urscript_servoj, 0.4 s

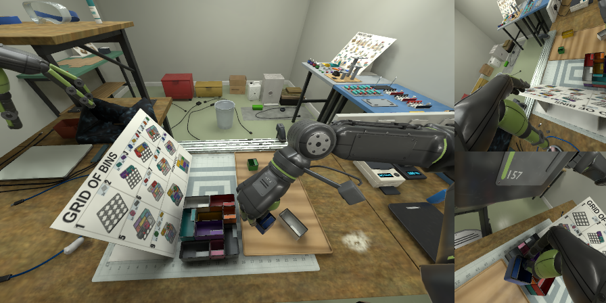R joints 98 50 -90 133 123 -61 -40, 249 -76 172, -4 0 -100, -45 89 1, 0, tips 15 40 124, 17 52 126, 6 45 65, -10 41 58, -22 41 53. L joints 95 68 -43 96 108 -104 -8, 397 336 387, 0 0 -100, -69 72 0, 96, tips 15 12 123, 21 -106 124, 4 -106 125, -13 -107 122, -28 -104 102. Torso joints 469. Base. Camera 105 -2 542, 72 -3 -69, -4 -100 0
servoj([1.7102, 0.8774, -1.5690, 2.3167, 2.1384, -1.0724, -0.6939]) # right
rq_move(255) # right
set_thumb([0.015, 0.040, 0.124]) # right
set_index([0.017, 0.052, 0.126]) # right
set_middle([0.006, 0.045, 0.065]) # right
set_ring([-0.010, 0.041, 0.058]) # right
set_little([-0.022, 0.041, 0.053]) # right
servoj([1.6628, 1.1815, -0.7560, 1.6750, 1.8845, -1.8209, -0.1342]) # left
rq_move(0) # left
set_thumb([0.015, 0.012, 0.123]) # left
set_index([0.021, -0.106, 0.124]) # left
set_middle([0.004, -0.106, 0.125]) # left
set_ring([-0.013, -0.107, 0.122]) # left
set_little([-0.028, -0.104, 0.102]) # left
set_torso([0.469])
set_base([0.000, 0.000, 0.0000])

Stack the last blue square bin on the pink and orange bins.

servoj([1.9160, 0.5845, -1.7388, 2.4260, 1.6199, -0.7132, 0.3098]) # right
set_thumb([0.016, 0.047, 0.122]) # right
set_index([0.017, 0.044, 0.123]) # right
set_ring([-0.010, 0.042, 0.057]) # right
set_little([-0.021, 0.041, 0.053]) # right
servoj([1.6664, 1.1787, -0.7556, 1.6719, 1.8841, -1.8239, -0.1331]) # left
set_torso([0.468])
set_base([0.000, 0.000, -0.0002])
